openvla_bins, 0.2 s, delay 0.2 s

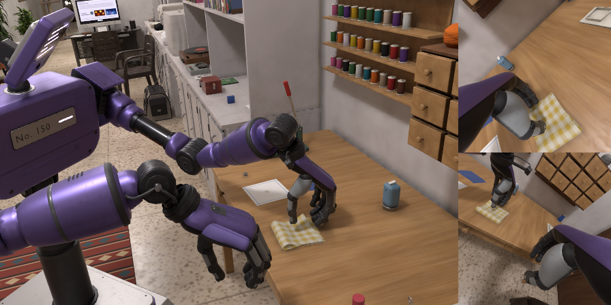R 12 304 1045, 9 91 42, 99 -12 4, 46, tips 27 46 218, 37 118 220, 7 118 219, -22 119 212, -48 122 191. L 264 227 1396, -17 91 38, -97 -10 -21, 60, tips 26 -39 217, 37 -125 219, 7 -125 219, -22 -126 213, -48 -129 191. Camera 860, -9 -90 -42

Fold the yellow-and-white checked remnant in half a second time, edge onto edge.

128 128 128 128 128 128 70 128 128 128 128 128 128 128 128 128 128 128 128 128 128 128 141 125 130 131 131 121 91 128 128 128 128 128 128 128 128 128 128 128 128 128 128 128
